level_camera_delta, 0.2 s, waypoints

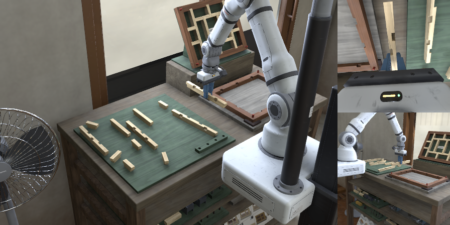R 189 896 1536, 0 100 0, -78 0 -63, 15. Camera 996, 1 54 84, 100 -1 0

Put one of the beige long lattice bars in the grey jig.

R553500519500500500485
